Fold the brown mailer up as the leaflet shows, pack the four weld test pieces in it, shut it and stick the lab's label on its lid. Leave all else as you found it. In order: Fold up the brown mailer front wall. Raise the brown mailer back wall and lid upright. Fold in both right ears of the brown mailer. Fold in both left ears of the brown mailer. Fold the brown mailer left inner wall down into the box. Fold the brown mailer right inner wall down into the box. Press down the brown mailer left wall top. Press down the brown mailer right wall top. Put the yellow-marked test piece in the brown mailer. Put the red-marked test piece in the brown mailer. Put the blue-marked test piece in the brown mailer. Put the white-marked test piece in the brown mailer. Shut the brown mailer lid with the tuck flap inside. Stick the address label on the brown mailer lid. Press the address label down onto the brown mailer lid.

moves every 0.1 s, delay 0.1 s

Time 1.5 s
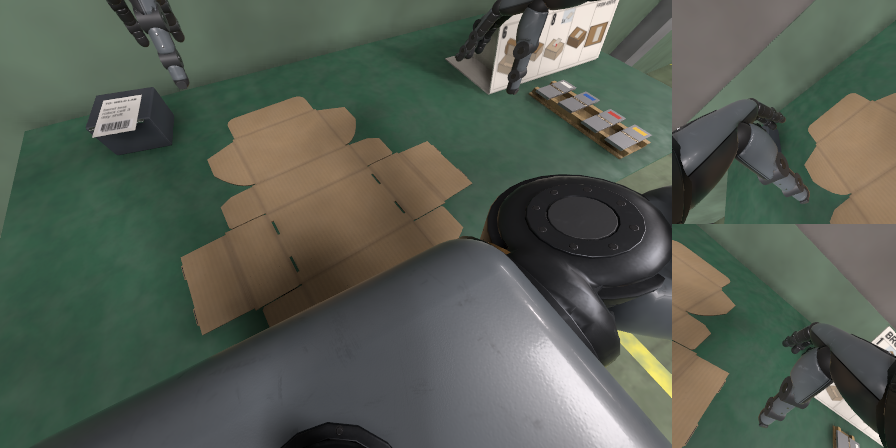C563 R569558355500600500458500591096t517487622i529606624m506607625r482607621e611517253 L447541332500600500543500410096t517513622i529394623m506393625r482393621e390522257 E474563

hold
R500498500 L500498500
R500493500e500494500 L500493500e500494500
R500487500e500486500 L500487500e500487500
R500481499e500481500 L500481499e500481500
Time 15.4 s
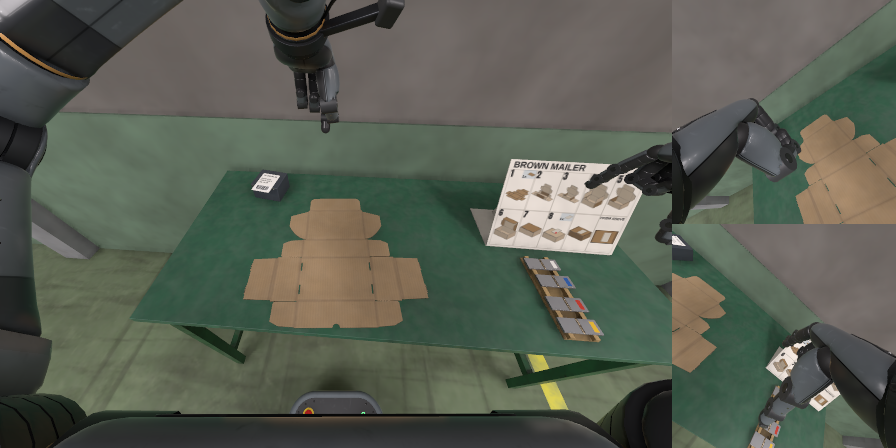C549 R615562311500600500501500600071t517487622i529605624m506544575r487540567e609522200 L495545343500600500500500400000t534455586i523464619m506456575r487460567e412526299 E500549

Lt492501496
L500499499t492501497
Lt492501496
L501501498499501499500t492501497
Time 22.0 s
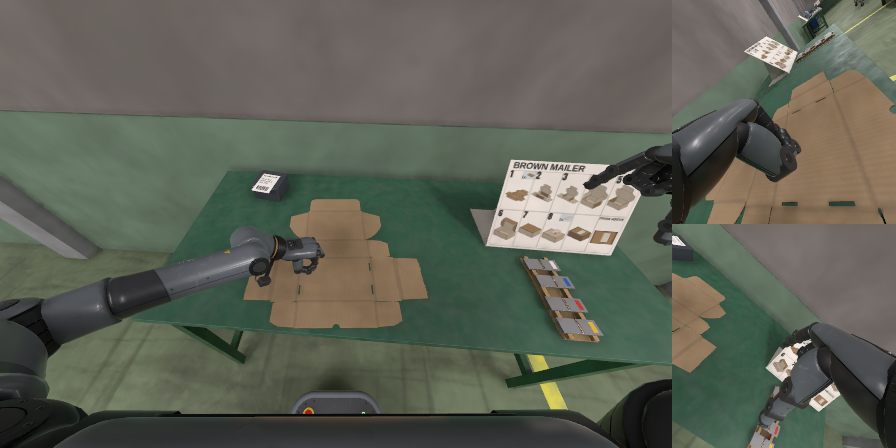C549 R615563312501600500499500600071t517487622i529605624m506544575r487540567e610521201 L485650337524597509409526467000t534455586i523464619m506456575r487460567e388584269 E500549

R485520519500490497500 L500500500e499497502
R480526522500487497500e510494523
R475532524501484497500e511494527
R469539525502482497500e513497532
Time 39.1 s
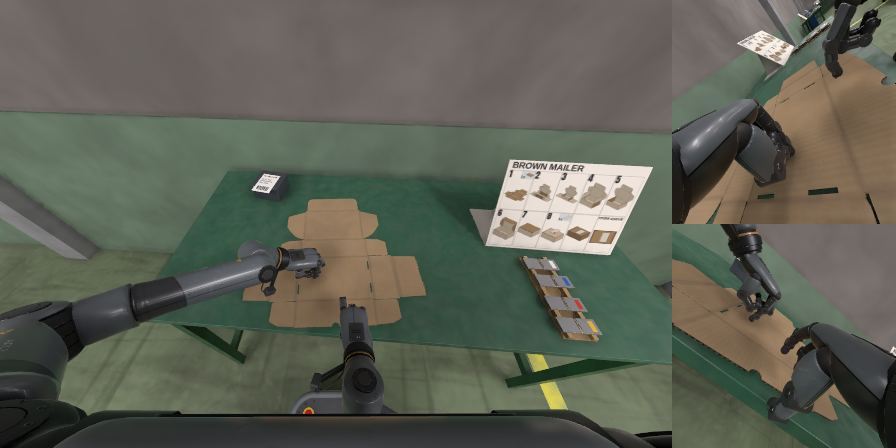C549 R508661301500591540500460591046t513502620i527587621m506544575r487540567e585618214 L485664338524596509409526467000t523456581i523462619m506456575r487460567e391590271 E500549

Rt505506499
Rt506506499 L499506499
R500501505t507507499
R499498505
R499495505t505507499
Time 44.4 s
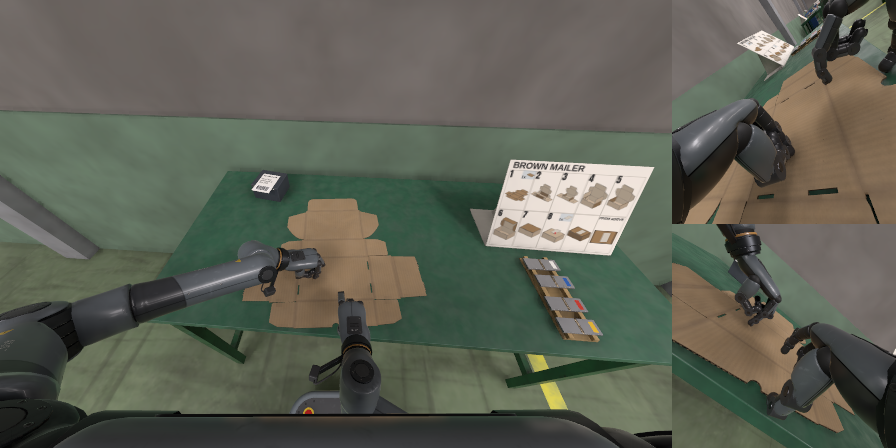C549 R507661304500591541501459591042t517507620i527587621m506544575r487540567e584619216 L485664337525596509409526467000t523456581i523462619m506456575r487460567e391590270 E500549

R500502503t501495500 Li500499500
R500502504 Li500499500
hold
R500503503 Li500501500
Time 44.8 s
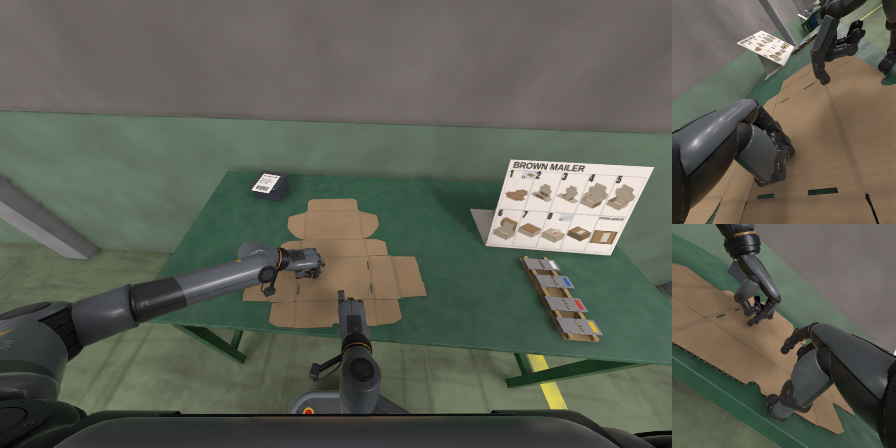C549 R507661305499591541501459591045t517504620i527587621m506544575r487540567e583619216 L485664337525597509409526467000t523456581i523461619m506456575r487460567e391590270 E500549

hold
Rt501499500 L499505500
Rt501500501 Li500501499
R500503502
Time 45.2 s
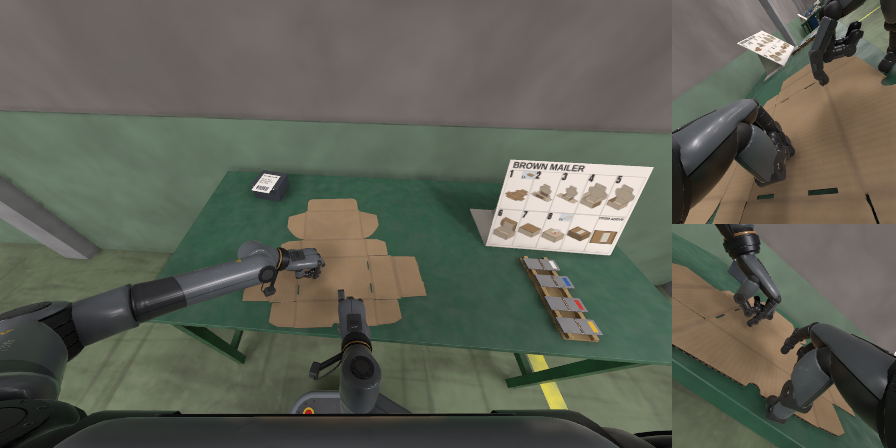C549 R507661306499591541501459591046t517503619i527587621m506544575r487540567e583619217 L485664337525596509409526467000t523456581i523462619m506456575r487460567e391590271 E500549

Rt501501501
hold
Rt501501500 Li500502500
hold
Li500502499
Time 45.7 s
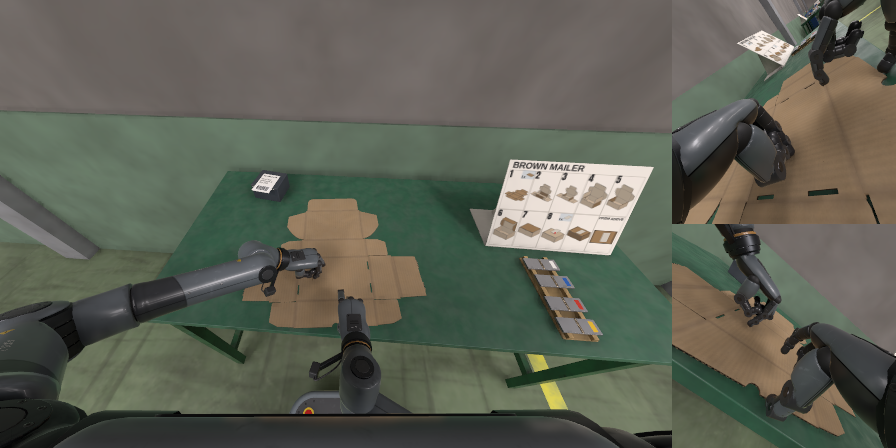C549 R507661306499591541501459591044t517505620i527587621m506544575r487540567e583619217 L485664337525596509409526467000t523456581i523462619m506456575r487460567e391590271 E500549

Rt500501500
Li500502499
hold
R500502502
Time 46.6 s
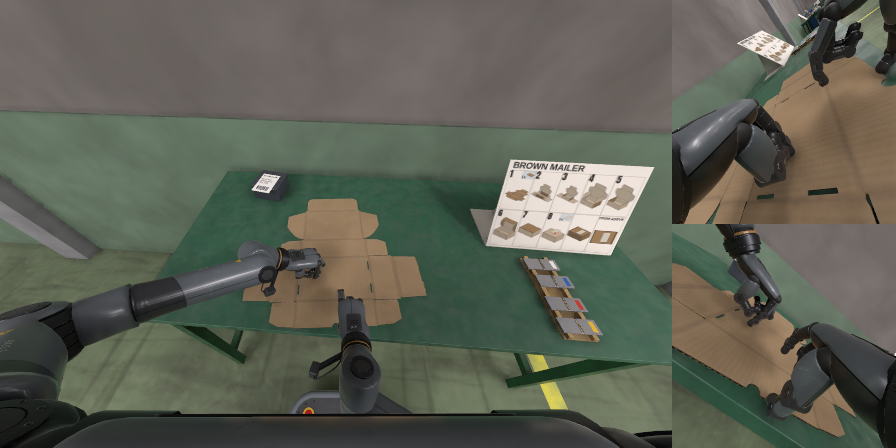C549 R507661306499591541501459591043t517505620i527587621m506544575r487540567e583619216 L485664337525596509409526467000t523456581i523462619m506456575r487460567e391590270 E500549

R500498502 Li500501500
hold
R500497501
R500497502t500501500
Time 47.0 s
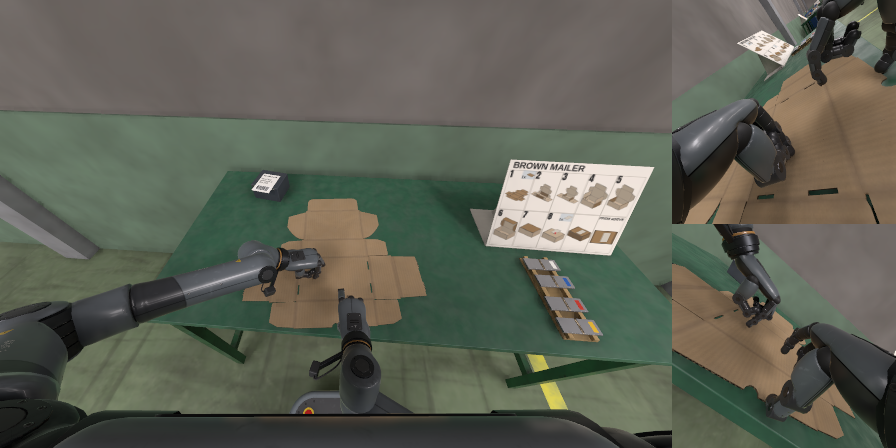C549 R507660306500591541501459591044t517505620i527587621m506544575r487540567e583619216 L485664337525596509409526467000t523456581i523462619m506456575r487460567e391590270 E500549

R500497502
R500497502
R500498502
R500499502 Li500501500
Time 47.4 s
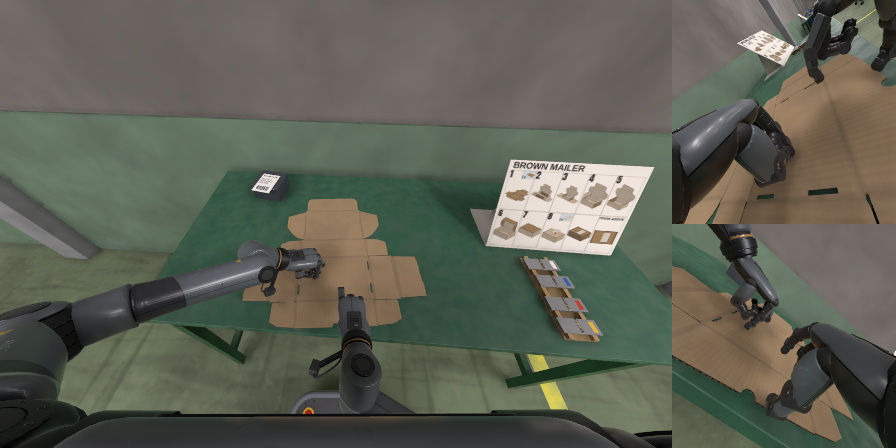C549 R507659307500591542501458591043t517505620i527587621m506544575r487540567e583619217 L485664337525596509409526467000t523456581i523462619m506456575r487460567e391590270 E500549

Li500500499
Li500499500
hold
L499504499
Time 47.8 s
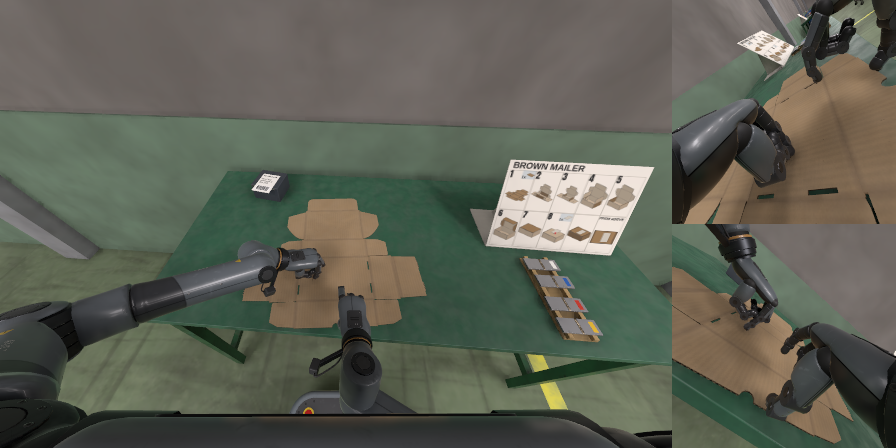C549 R507658307500591542501458591043t517505620i527587621m506544575r487540567e583619217 L485664337525596509409526467000t523456581i523461619m506456575r487460567e391590270 E500549

R500501498 Li500500501
R500501496 Li500501500
R499503495 L499505499
R499504496
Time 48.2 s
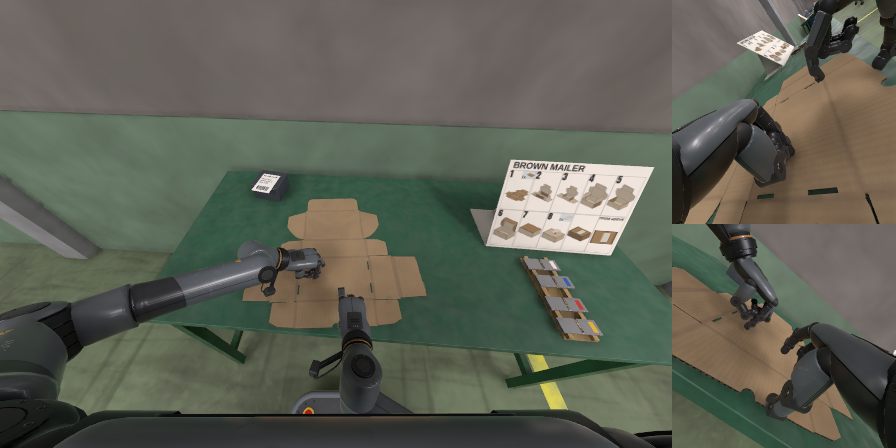C549 R507659306500591542501458591043t517505620i527587621m506544575r487540567e583619216 L485664337525596509409526467000t523456581i523462619m506456575r487460567e391590270 E500549

R500505497
R500505498 L499504499
hold
R500501501
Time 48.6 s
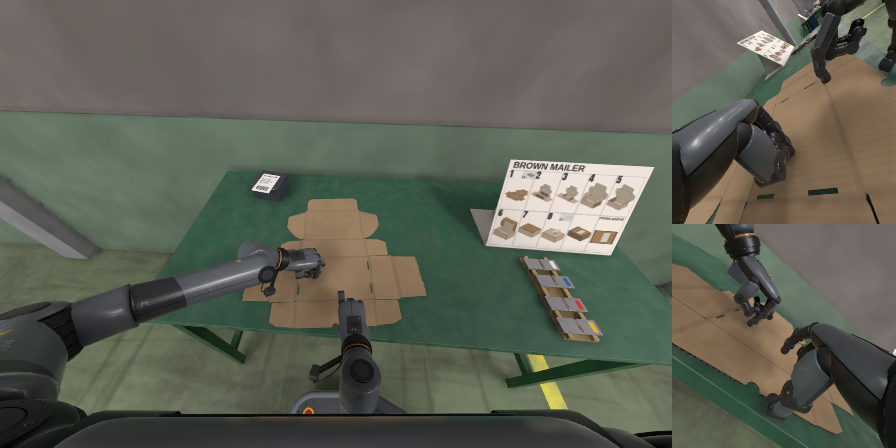C549 R507661304500591542501458591043t517505620i527587621m506544575r487540567e583619215 L485664337525597509409526467000t523456581i523462619m506456575r487460567e391589270 E500549

hold
Li500500501
hold
R500501500
L500505500i500501499
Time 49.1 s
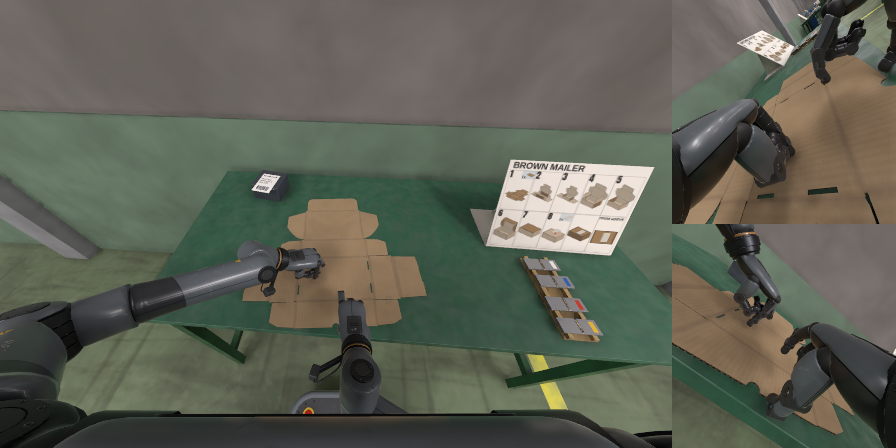C549 R507661305500591542501458591043t517505620i527587621m506544575r487540567e584619216 L485664337524597509409526467000t523457581i523461621m506456575r487460567e391589270 E500549

hold
L501504500i500501499
R500501501 Li500498501
hold
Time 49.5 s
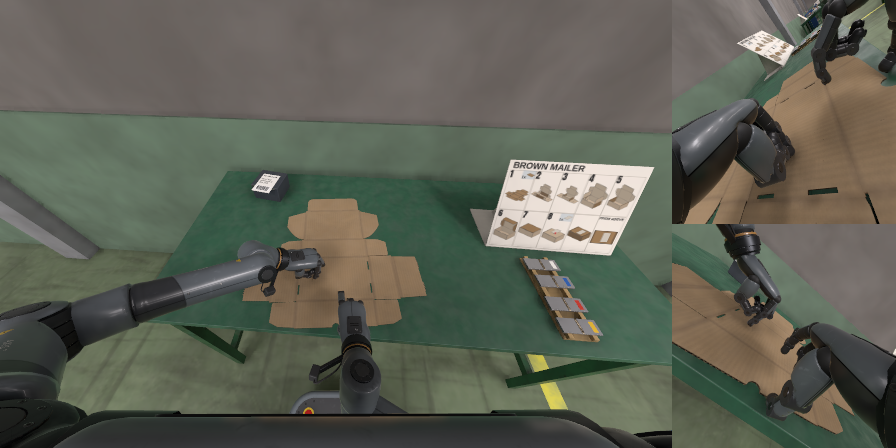C549 R507661305500591542501458591043t517506620i527587621m506544575r487540567e583619215 L485664337525597509409526467000t523456581i523462619m506456575r487460567e391589270 E500549

R500501502 L499505499
hold
R500501502 L500504500
R500501502
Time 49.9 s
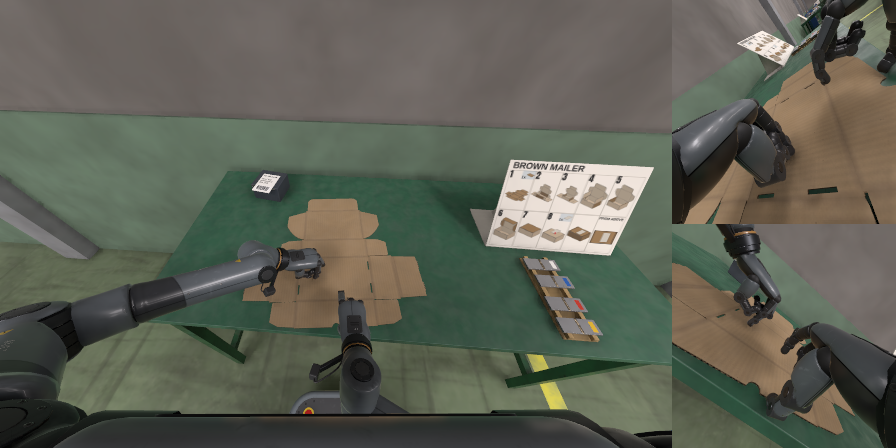C549 R507661305500591541501459591043t517506620i527587621m506544575r487540567e583619216 L485664337525596509409526467000t523456581i523461620m506456575r487460567e391589270 E500549

R500501502t500499500 L500505500
R500500502
R500500503 L500504500i500497501
hold
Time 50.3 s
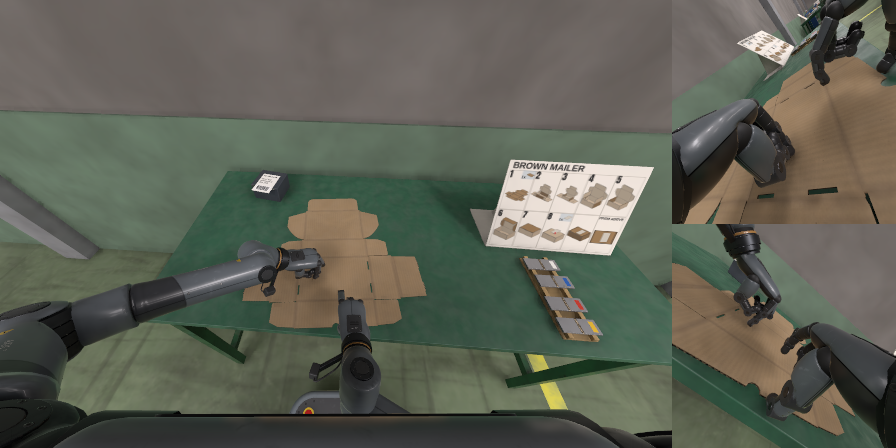C549 R507661306500591541501459591043t517505620i527587621m506544575r487540567e583619216 L485664337525597509409526467000t523456581i523461620m506456575r487460567e392589270 E500549

R500501502
R500501502
hold
R500500502 Li500498501
R500500503t500501500 Li500499501
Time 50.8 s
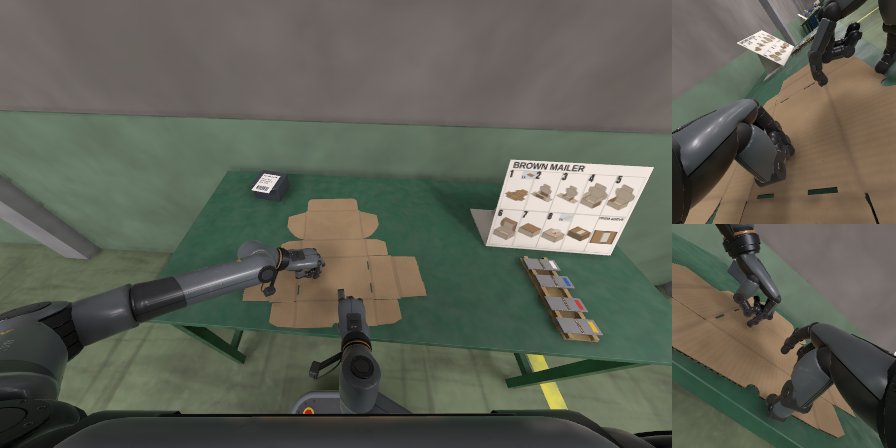C549 R507661306500591541501459591044t517505620i527587621m506544575r487540567e583619216 L485664337525597509409526467000t523456581i523461620m506456575r487460567e392590270 E500549

hold
R501501502 Li500500501
hold
Rt500502500 L500505500
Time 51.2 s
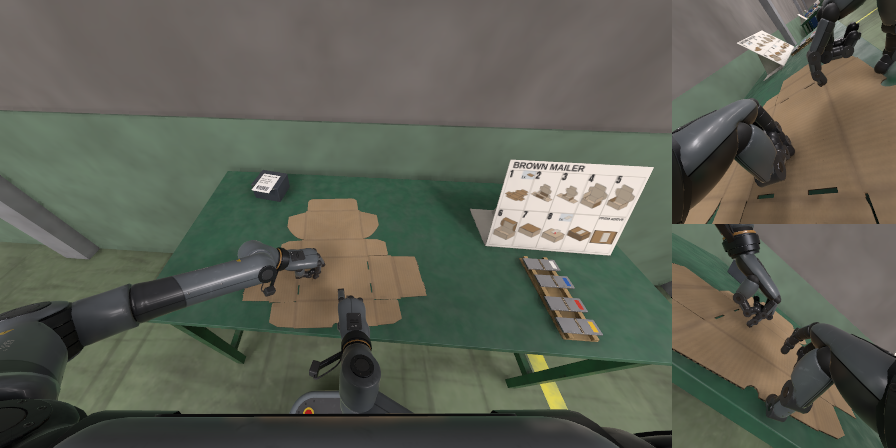C549 R507661306500591541501459591044t517505620i527587621m506544575r487540567e583619217 L485664337525597509409526467000t523456581i523461620m506456575r487460567e392589270 E500549

R500501502 L500505500
hold
Rt500502500 L500504500i500499500
hold
Li500498500
R500500501500500500500i500498498 Li500498501
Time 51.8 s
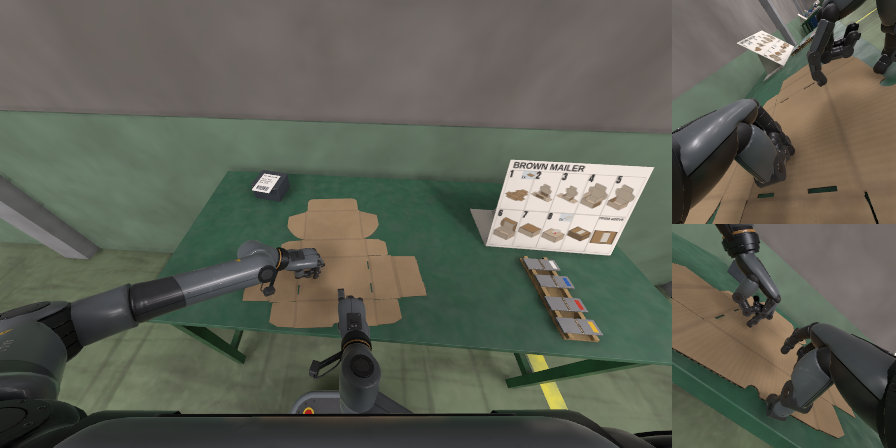C549 R507661306500591541501459591043t517505620i527587621m506544575r487540567e583619216 L485664337525597509409526467000t523456581i523460620m506456575r487460567e391589270 E500549

R500499501t501500500i499492490 L500505499
R500498501501500500500i499488489
R500497500i499489491 Li500498501
R500497499t500505500i500501503r500500499
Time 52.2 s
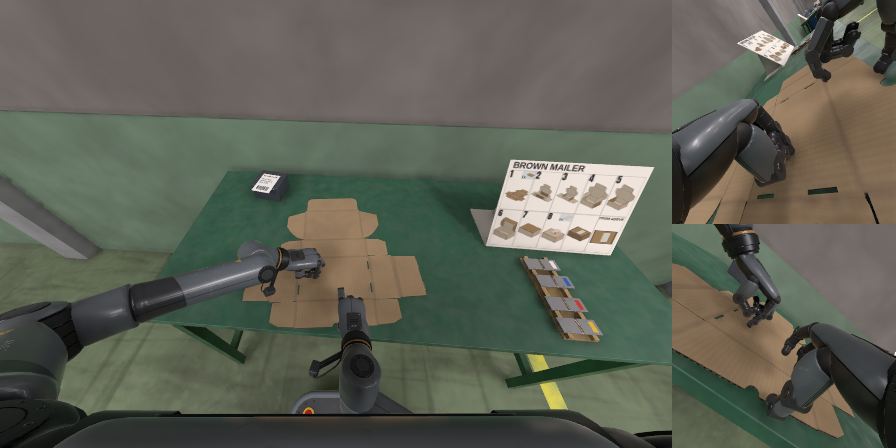C549 R507660306500591542501458591038t517505620i527577611m506544575r487540567e583619216 L485664337525596509409526467000t523456581i523460620m506456575r487460567e391589270 E500549

R501499499497500500500t500510495i500498499m500500498r500500498 L500504499
R501501499493500500500t500504494i500498498m500501500r500500499 Li500499501
R500502498491500500500t500503491i500499496r500500501
R500502498491500500500t500505491i500499499m500500501r500500501
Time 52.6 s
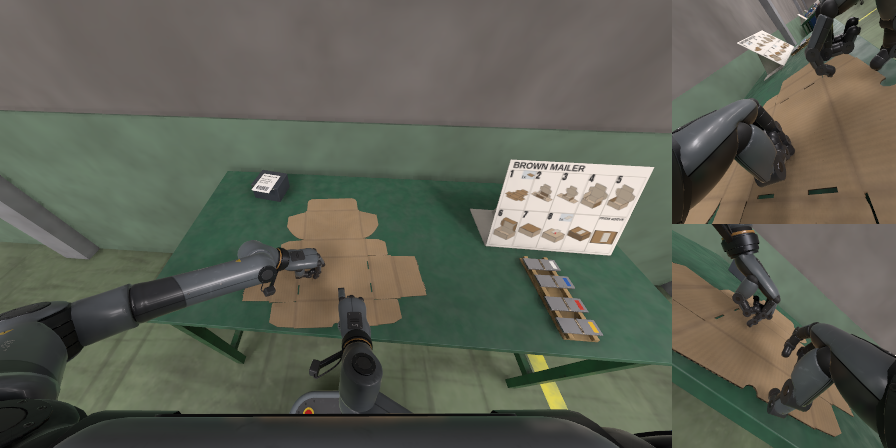C549 R507660305500593536501464593030t517512615i526573609m506544574r487540566e582619215 L485664337525597509409526467000t523456581i523461620m506456575r487460567e391589270 E500549

R500503498491500500500t500503499i500497499
R501502499490500500500t500509502i499488497m500499498r500500498
R501502499490500499500t500501498i500499500m500499500r500500501 Li500498500
R500502498491500500500m500500501r500500501
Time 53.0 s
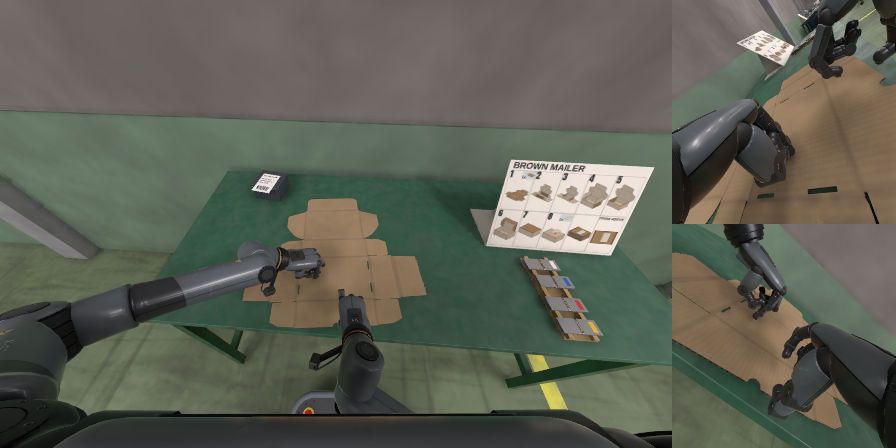C549 R508661304500598522501478598021t517518612i526567607m506544574r487540566e579621216 L485664337525597509409526467000t523456581i523461620m506456575r487460567e391589270 E500549

R500503498491500500500m500500501r500500501 L500505499i500498501
R500503498491500500500t500500498
R500501499494500500500t500502499i500498499
Rt500509498i499492497m500500497r500500497 Li500499501
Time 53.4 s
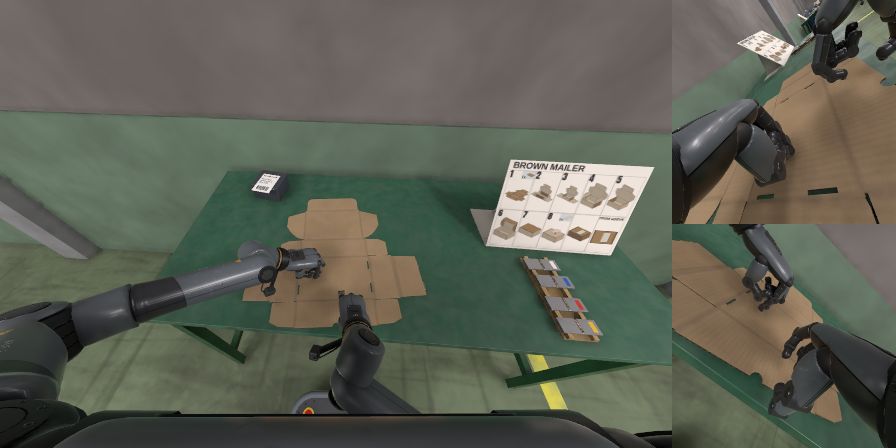C549 R508662303500600509501491600024t518518608i526572609m506543575r487540567e577621216 L485664337525596509409526467000t523456581i523461620m506456575r487460567e391590270 E500549

R500500500t500502500i500501500m500501500r500499500
Ri500503501m500500501r500500501
Rt500498501 L500504499
R500503500 Li500498501
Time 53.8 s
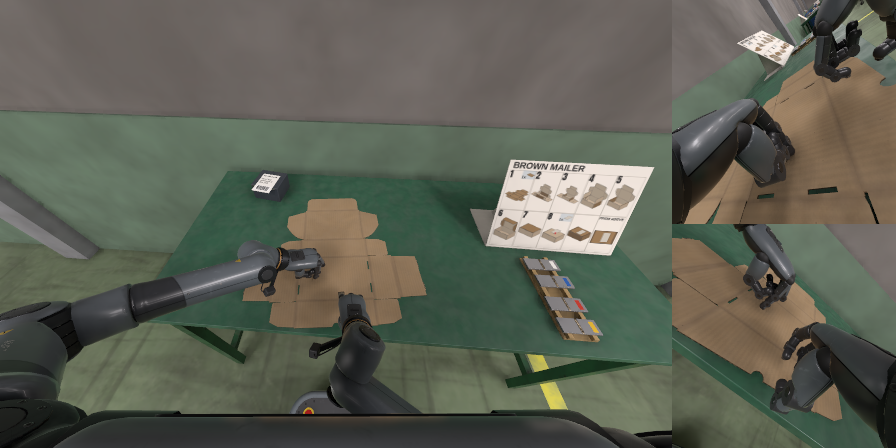C549 R508662302500600508500492600020t518521607i526572609m506544575r487540567e577621216 L485664337525597509409526467000t523456581i523461620m506456575r487460567e391589270 E500549

R501505499
R501506498 Li500498501
R501507499499499500500 Li500497501
R501507499
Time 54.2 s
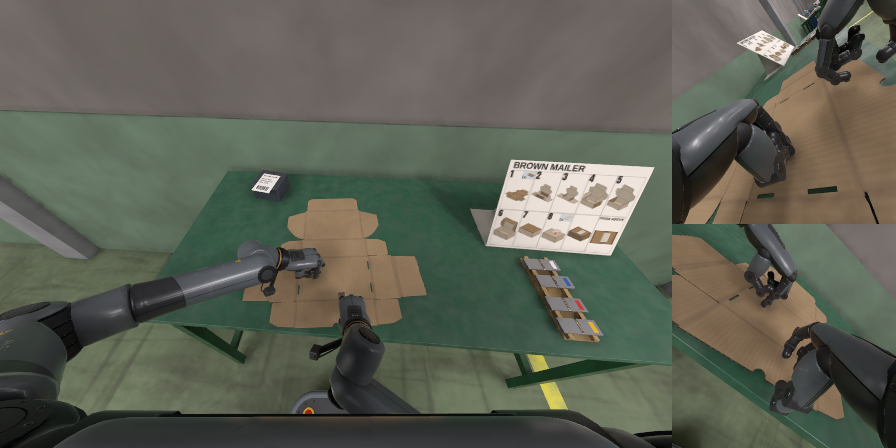C549 R508664302500600508500492600021t518521607i526572609m506543575r487540567e578621216 L485664337525597509409526467000t523456581i523460620m506456575r487460567e391589270 E500549

R502507499
R501507498
R501506499
R501504500 Li500498501
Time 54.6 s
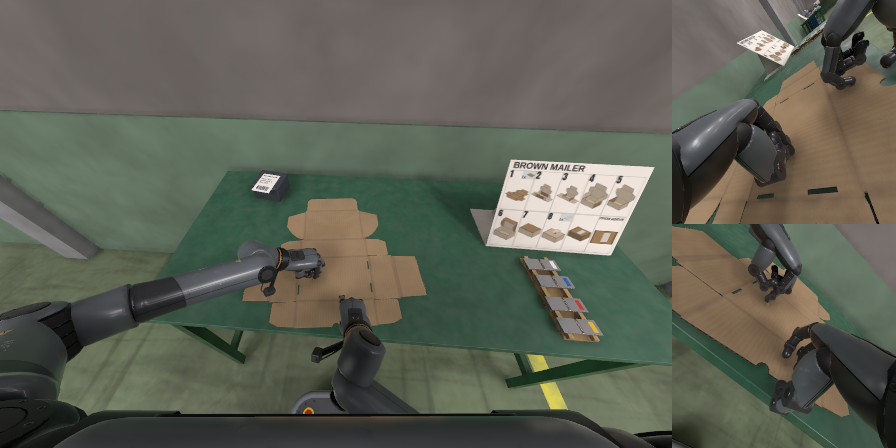C549 R508667301500600507500493600021t518521607i526572609m506543575r487540567e578621215 L485664337525597509409526467000t523456581i523460620m506456575r487460567e391589270 E500549

hold
Li500499501
hold
Li500499500
hold
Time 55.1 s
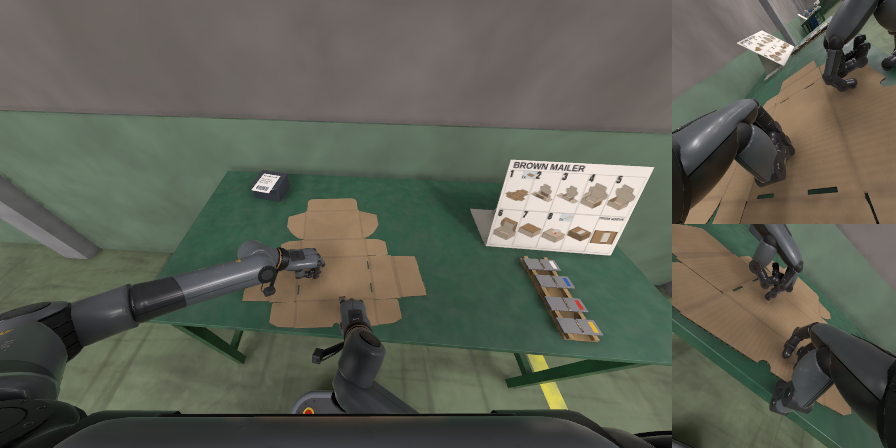C549 R509668301500600507500493600021t518521607i526572609m506543575r487540567e578621215 L485664337525597509409526467000t523456581i523460620m506456575r487460567e391589270 E500549

Li500499500
R500501500
L499505499
Li500500501
R499501501 L499504499i500501500
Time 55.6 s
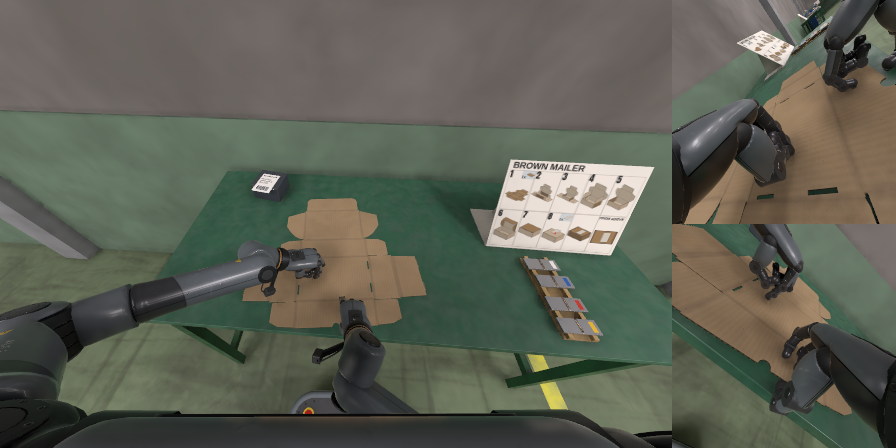C549 R508668301500600508500492600021t518521607i526572609m506543575r487540567e578621215 L485664337525596509409526467000t523456581i523460619m506456575r487460567e391590270 E500549

R500501502
R500501502 Li500502499
R500501502
R500500502
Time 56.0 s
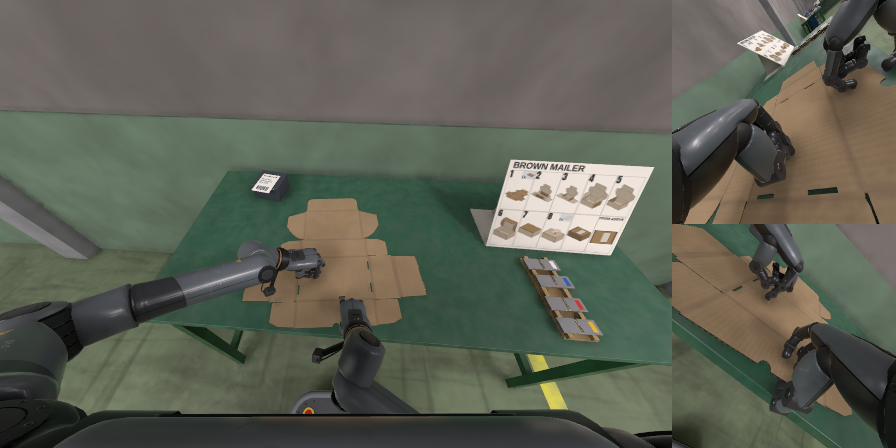C549 R508668301500600507500493600021t518521607i526572609m506543575r487540567e578621216 L485664337525596509409526467000t523456581i523461620m506456575r487460567e391590270 E500549

hold
R500501502
hold
R500501502
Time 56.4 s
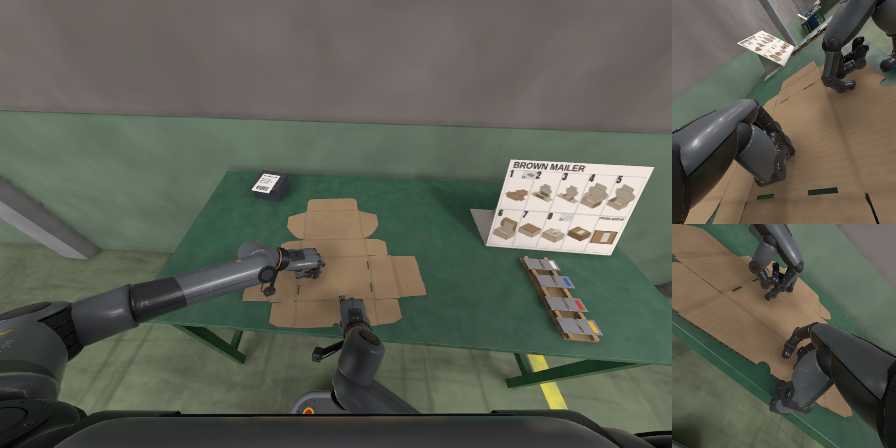C549 R508668302500600508500492600021t518521607i526572609m506543575r487540567e578621216 L485664337525596509409526467000t523456581i523461620m506456575r487460567e391590270 E500549

R500500502
hold
R500501502
hold
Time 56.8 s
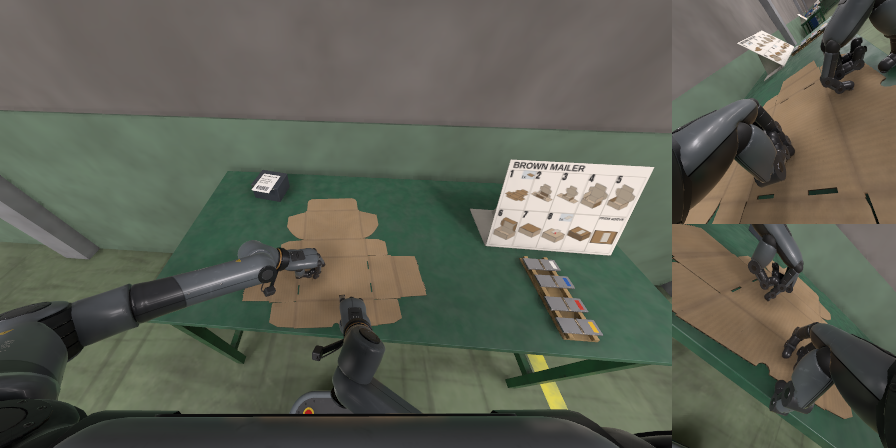C549 R508668302500600507500493600021t518521607i526572609m506543575r487540567e578621216 L485664337525596509409526467000t523456581i523461620m506456575r487460567e391590270 E500549

Li500501500
R500500502
hold
R500501501 Li500501499
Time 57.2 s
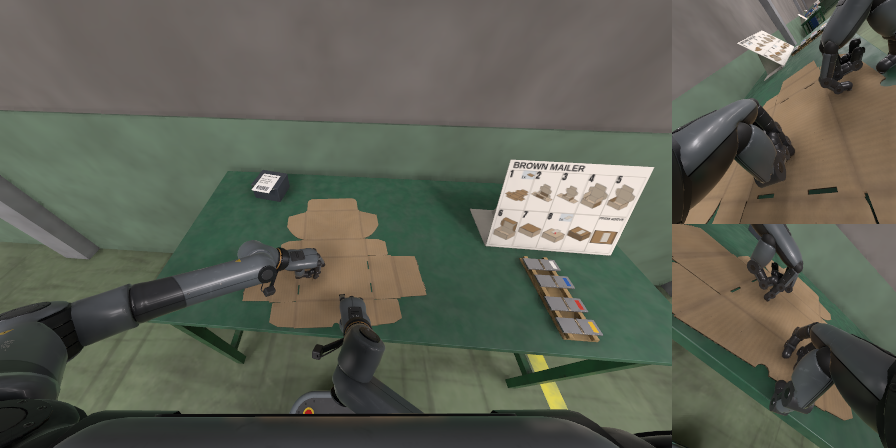C549 R508668303500600507500493600021t517521607i526572609m506543575r487540567e578621217 L485664337525596509409526467000t523457581i523461620m506456575r487460567e391589270 E500549

Li500500499
hold
hold
Rt499500500
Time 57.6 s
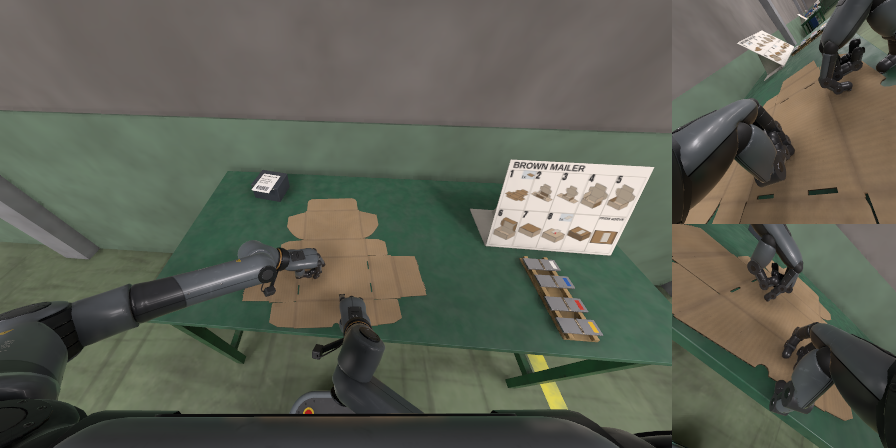C549 R508668303500600507500493600021t517521607i526572609m506543575r487540567e578621217 L485664337525596509409526467000t523456581i523461619m506456575r487460567e391590270 E500549

hold
L499505499i500501500
hold
R500501501i500499500 Li500502500
R500501502 Li500502499
R500501503 Li500502499
R500501503t500500501
R500501503
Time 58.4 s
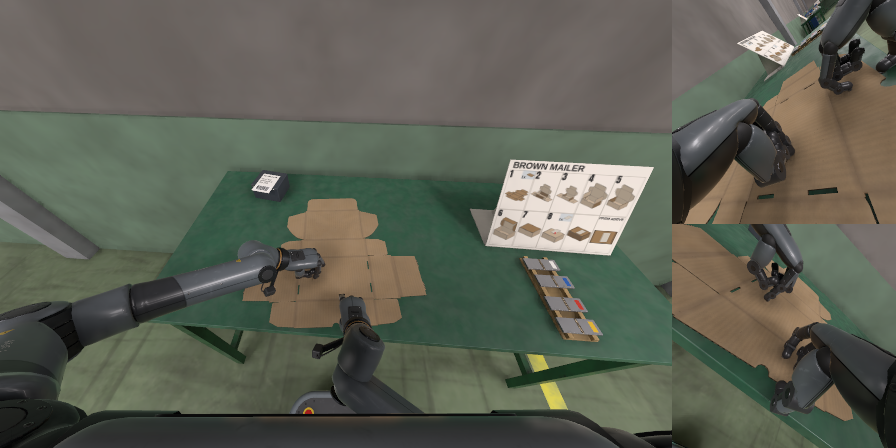C549 R508668303500600507500493600021t517520607i526572609m506543575r487540567e577622217 L485664337525596509409526467000t523456581i523461620m506456575r487460567e391590270 E500549

Ri500501500 L499504499
L499505499
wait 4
R500501503t501502499
hold
hold
Li500502499
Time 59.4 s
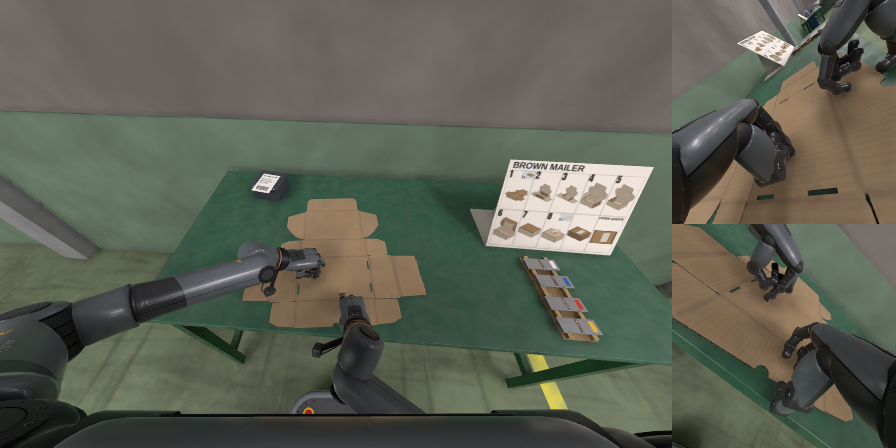C549 R508668303500600507500493600022t517519608i526572609m506543575r487540567e577622217 L485664337525596509409526467000t523456581i523461619m506456575r487460567e391590270 E500549

hold
Rt501503499
hold
R500500502
hold
R500499503
R499498503t501504500
hold
R499497502
R499497502
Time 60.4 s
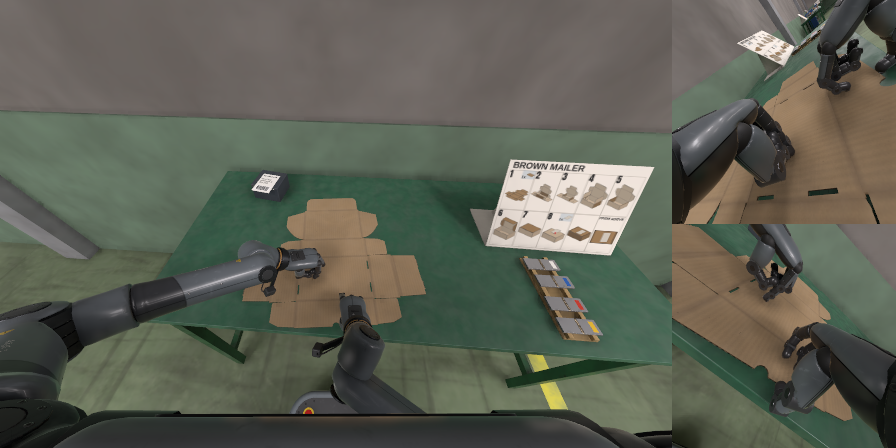C549 R508668303500600507500493600022t517520608i526572609m506543575r487540567e577622217 L485664337525596509409526467000t523456581i523462619m506456575r487460567e391590270 E500549

R500497502
R500497503
R499496503t500505498
R499496502
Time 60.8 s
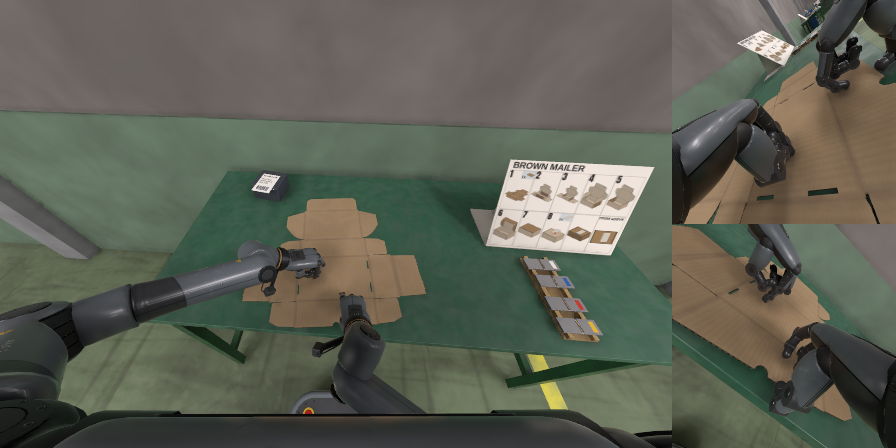C549 R508667304500600507500493600022t518520608i526572609m506543575r487540567e577622217 L485664337525596509409526467000t523456581i523462619m506456575r487460567e391590270 E500549

R499496502
R500497503
hold
Rt500498500
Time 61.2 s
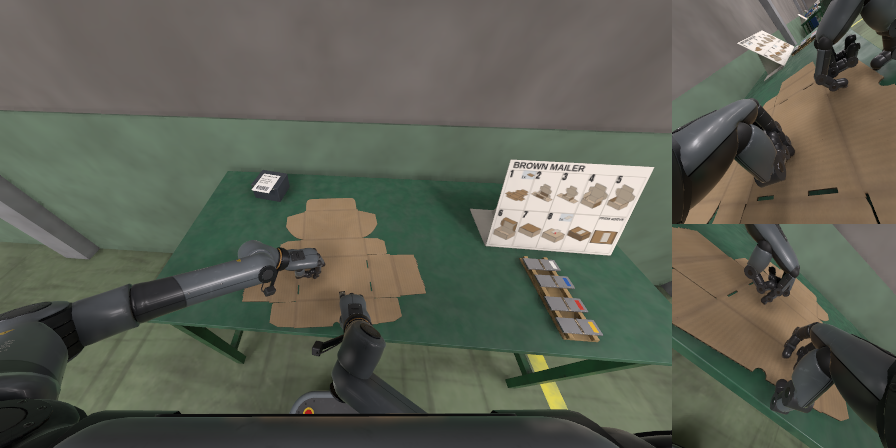C549 R508666304500600507500493600017t517524607i526572609m506543575r487540567e577622217 L485664337525596509409526467000t523456581i523462619m506456575r487460567e391590270 E500549

R499499501t500497501
hold
Rt500498501
R501499504501500500500 L499500499
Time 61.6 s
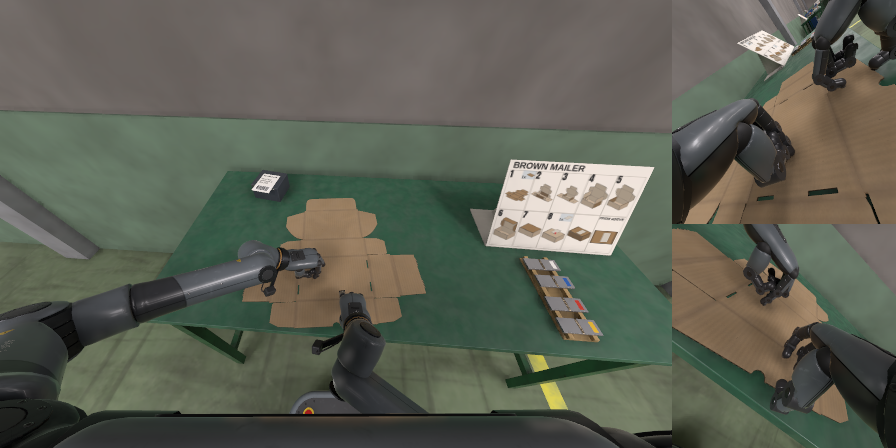C549 R508665304500600507500493600020t517522607i526572609m506543575r487540567e577622217 L485664337525596509409526467000t523456581i523462619m506456575r487460567e391590270 E500549

R503497510502499500500 L499495499
R505496513503499500500 L500493496i500500501
R506496513503499500500 L500495492i500494503
R506499514502499500500 L500497488i501493503
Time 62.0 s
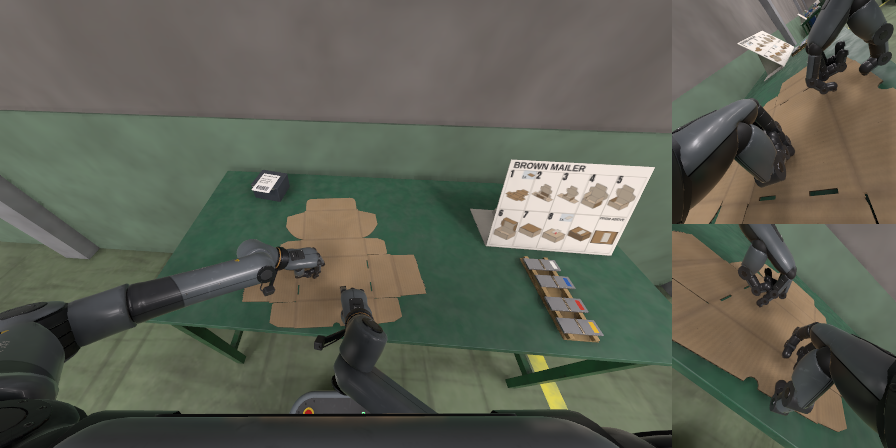C549 R510664308500599511499489599020t517521608i526572609m506543575r487540567e578622219 L485662335524597509409526467000t523456581i523459621m506456575r487460567e390589268 E500549

R505501515502499500500 L500498488i500497501
R505503516502499500500 L499499488i500498501
R505505515501499500500 L499499488
R503505510 L499499492i500499500
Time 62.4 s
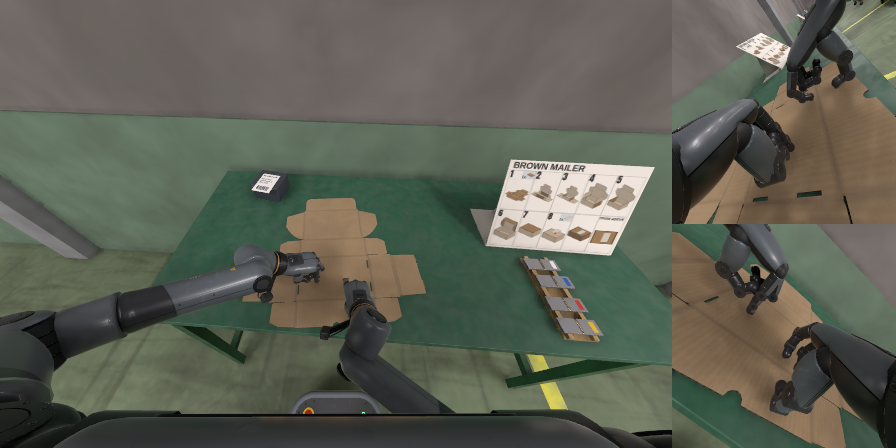C549 R512665315500599513497487599021t517521608i526572609m506543575r487540567e579622223 L484661330524597509409526467000t523456581i524452624m506456575r487460567e388589265 E500549

R502504504 L500499497i500501500
R501503500
hold
hold
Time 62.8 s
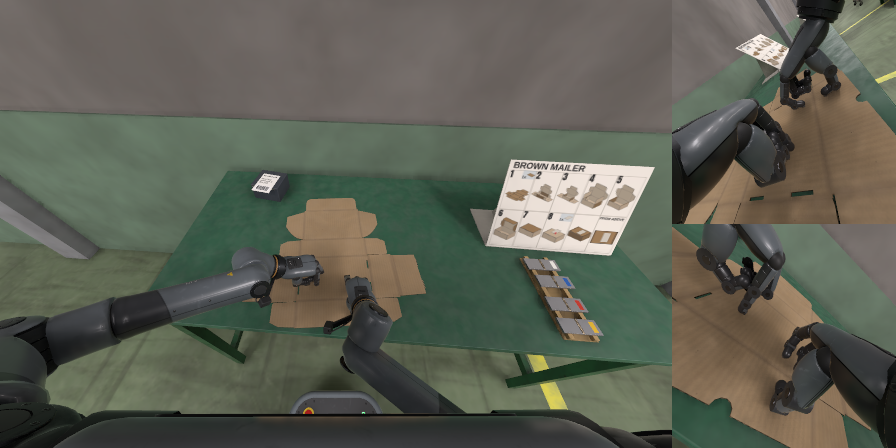C549 R513666317499599513497487599021t517521608i526572609m506543575r487540567e579622224 L484661329524597509409526467000t523456581i524453624m506456575r487460567e388589264 E500549

hold
R500501500 Li500501500
hold
R500502500
R500502500 Li500501500
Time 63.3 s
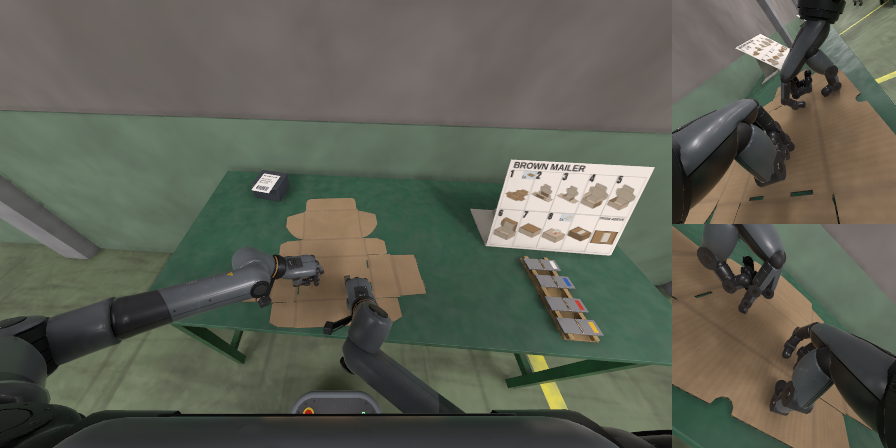C549 R513667317499599513497487599021t517521608i526572609m506543575r487540567e579622224 L484661329524597509409526467000t523456581i524452624m506456575r487460567e388589264 E500549

R500503500
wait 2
R500502499
R500502498t500499501
R500502496
